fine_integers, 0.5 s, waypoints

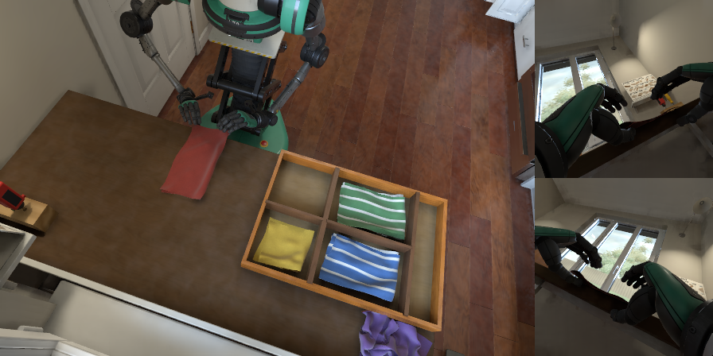R 406 -56 741, 80 56 -21, 17 12 98, 60, tips 15 9 124, 21 84 126, 4 84 125, -13 85 122, -28 87 109. L 404 45 758, 80 -56 -21, -17 12 -98, 47, tips 15 -16 124, 21 -78 126, 4 -78 125, -13 -79 122, -28 -78 109. Base. Camera 1083 360 1764, -47 -8 -88, -30 95 7
40608,-5568,74125,9547,18385,14914,6003,1519,938,12432,2102,8437,12556,421,8446,12519,-1265,8486,12184,-2752,8702,10925,40437,4452,75825,-9509,18390,-14915,4715,1491,-1599,12432,2089,-7835,12578,366,-7792,12519,-1260,-7859,12153,-2775,-7784,10886,0,0,0

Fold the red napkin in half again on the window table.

40603,-5569,74126,9547,18385,14915,5991,1527,970,12432,2099,8378,12554,423,8461,12522,-1263,8501,12185,-2703,8669,10915,40276,4600,74852,-9511,18399,-14909,2932,1498,-2352,12435,2086,-6554,12580,369,-6794,12518,-1258,-6863,12155,-2773,-6649,10886,-23,6,0
